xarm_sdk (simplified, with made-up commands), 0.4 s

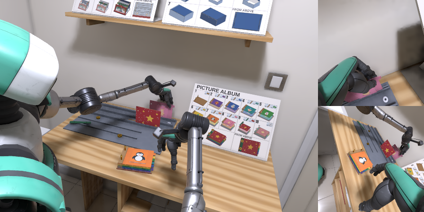R 481 19 168, -1 -2 -100, 6 100 -2, 86, tips 15 -4 124, 24 97 126, 6 97 125, -10 41 66, -21 39 60. L 745 470 111, 33 -14 -93, -66 -74 -12, 0, tips 15 -39 125, 24 -53 126, 6 -54 125, -10 -40 66, -21 -39 59. Base. Camera 147 -502 679, 42 78 -45, 89 -44 8
right.set_servo_cartesian([481.3, 19.2, 167.6, -179.0, -0.4, 176.7])
right.set_gripper_position(760)
right.move_thumb(15.5, -3.6, 124.4)
right.move_index(23.7, 96.9, 125.5)
right.move_middle(6.1, 97.5, 125.3)
right.move_ring(-9.7, 40.7, 65.8)
right.move_little(-21.4, 38.9, 59.6)
left.set_servo_cartesian([744.9, 470.1, 111.2, -172.7, -19.6, -44.3])
left.set_gripper_position(0)
left.move_thumb(15.2, -39.3, 124.7)
left.move_index(24.3, -52.6, 126.3)
left.move_middle(6.1, -53.8, 125.2)
left.move_ring(-9.7, -40.2, 65.7)
left.move_little(-21.4, -39.2, 59.2)
base.move(0.0, 0.0, 0.0)

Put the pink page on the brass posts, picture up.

right.set_servo_cartesian([481.4, 19.2, 167.6, -179.0, -0.4, 176.7])
right.set_gripper_position(757)
right.move_thumb(15.5, -3.5, 124.4)
right.move_index(23.7, 97.1, 125.5)
right.move_middle(6.0, 97.6, 125.3)
right.move_ring(-9.8, 40.8, 65.9)
right.move_little(-20.9, 39.2, 59.7)
left.set_servo_cartesian([744.5, 470.2, 128.2, -172.7, -19.6, -44.5])
left.move_thumb(17.2, -57.1, 117.4)
left.move_index(21.2, -42.5, 121.7)
left.move_middle(6.1, -46.8, 121.2)
left.move_ring(-9.7, -40.1, 60.4)
left.move_little(-20.0, -39.2, 55.2)
base.move(0.0, 0.1, 0.0)
